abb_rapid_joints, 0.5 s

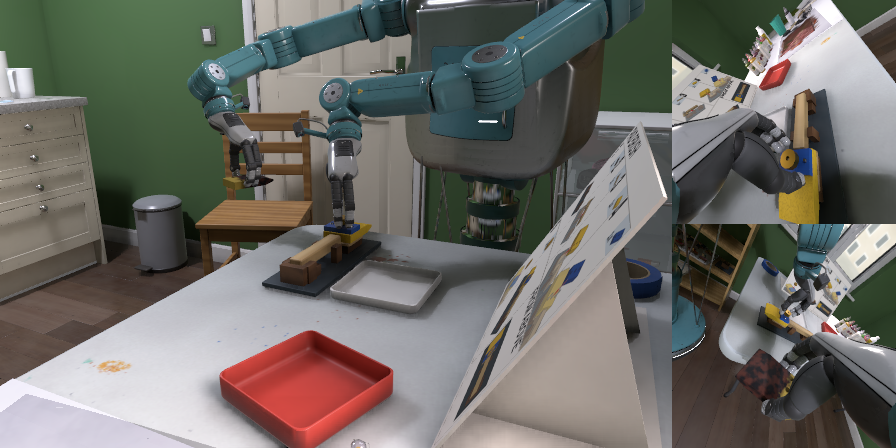R joints 72 58 -78 78 115 -62 -74, 504 -313 852, 0 0 -100, 17 98 0, 51, tips 15 13 125, 21 78 126, 4 78 125. L joints 70 -13 -89 62 31 -104 122, 494 -50 816, 0 0 -100, -68 -74 0, 45, tips 15 -17 125, 21 -77 125, 4 -77 125. Torso joints 291. Base. Camera 1188 586 1098, -70 -65 -30, -68 73 -2
T_ROB_R: MoveAbsJ [71.6,58.2,-77.6,77.9,115.1,-62.1,-73.6], vmax, fine, tool0;
T_ROB_R: g_MoveTo 50.7;
T_ROB_R: Set_thumb [15.0,12.5,124.7];
T_ROB_R: Set_index [21.0,78.1,125.6];
T_ROB_R: Set_middle [4.2,78.3,124.9];
T_ROB_L: MoveAbsJ [69.7,-12.9,-88.9,62.3,31.3,-104.3,121.7], vmax, fine, tool0;
T_ROB_L: g_MoveTo 44.6;
T_ROB_L: Set_thumb [15.3,-17.2,124.6];
T_ROB_L: Set_index [21.4,-76.8,125.4];
T_ROB_L: Set_middle [3.6,-76.7,125.5];
Set_torso [291.3];
Set_base [0.0,0.0,0.0];

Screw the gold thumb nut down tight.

T_ROB_R: g_MoveTo 35.6;
T_ROB_R: Set_thumb [15.5,32.5,121.7];
T_ROB_R: Set_index [21.1,66.1,123.3];
T_ROB_R: Set_middle [4.4,70.7,123.2];
T_ROB_L: MoveAbsJ [69.5,-14.0,-88.3,60.2,31.2,-104.9,122.8], vmax, fine, tool0;
T_ROB_L: g_MoveTo 27.7;
T_ROB_L: Set_thumb [15.3,-28.2,124.6];
T_ROB_L: Set_index [21.4,-65.8,125.4];
T_ROB_L: Set_middle [4.6,-65.7,125.5];
